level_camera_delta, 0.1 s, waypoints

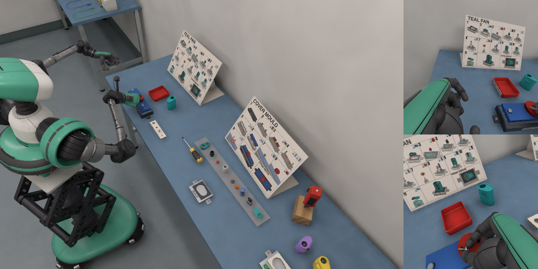R -381 1158 1239, -5 67 74, 99 15 -6, 0, tips 15 36 125, 16 57 125, 7 44 67, -10 41 59, -22 40 54. L -542 1096 1427, 48 68 -55, -76 0 -65, 30, tips 16 -16 107, 16 -78 108, 6 -43 74, -10 -40 66, -22 -39 59. Base. Camera 1237, 1 77 63, 100 -1 0

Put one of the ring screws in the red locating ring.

R500501500500500500500t501506498i500495498m500500500r500500500l500500500 L500500500500500500499t500500500i500500500m500500500r500500499l500500500
